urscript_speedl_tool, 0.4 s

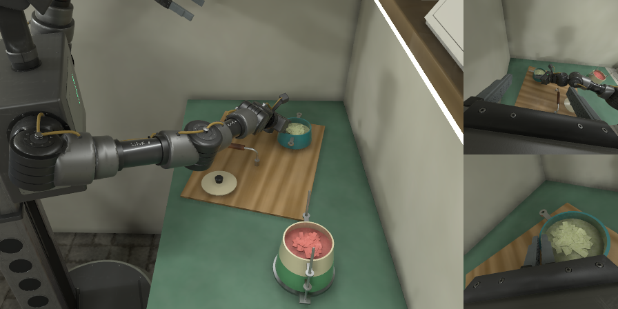R 173 882 1270, 48 55 68, 76 12 -64, 6. L -117 511 1342, 84 51 -19, -22 -1 -98, 110. Base. Camera 947, 0 63 78, 100 1 0

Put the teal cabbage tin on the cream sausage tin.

speedl(in_tool([0.105, -0.017, -0.071, 0.00, 0.00, 0.00]), a=5) # right
rq_move(255) # right
speedl(in_tool([0.000, 0.000, 0.000, 0.00, 0.00, 0.00]), a=5) # left
rq_move(0) # left
set_base([0.000, 0.000, 0.000])
